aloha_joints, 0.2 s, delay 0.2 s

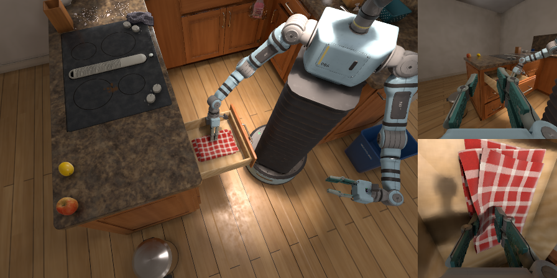R joints 5 32 52 62 -47 10, 360 -417 749, 39 18 -90, 64 65 41, 30. L joints 33 24 41 109 -94 77, 477 185 1041, 24 -97 0, -97 -24 0, 39. Torso joints 462. Camera 923 -159 1970, -39 -20 -90, -45 89 0
[0.574, 0.411, 0.715, 1.904, -1.641, 1.343, 0.33, 0.083, 0.561, 0.901, 1.080, -0.825, 0.178, 0.25, 0.462]

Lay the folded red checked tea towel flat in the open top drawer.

[0.575, 0.410, 0.714, 1.904, -1.641, 1.342, 0.33, 0.047, 0.579, 1.022, 0.955, -0.882, 0.335, 0.38, 0.462]
